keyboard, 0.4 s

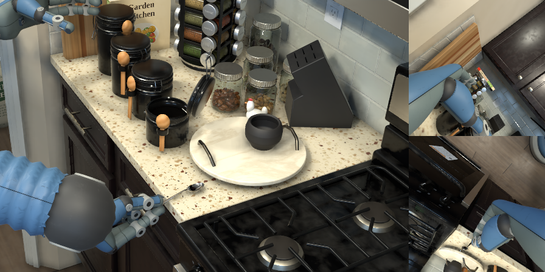R -65 982 1195, 84 -6 54, 5 100 3, 0, tips 26 62 198, 30 87 201, 11 70 120, -18 64 107. L -290 716 1664, 97 2 -22, -22 9 -97, 154, tips 26 17 196, 37 -167 199, 7 -168 200, -22 -169 194. Camera 1891, 3 55 84, 100 -5 0

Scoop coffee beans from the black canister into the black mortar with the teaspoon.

R> thumb 2 16 -6 index 3 -18 -7 middle 0 -1 -7 ring 0 0 -8
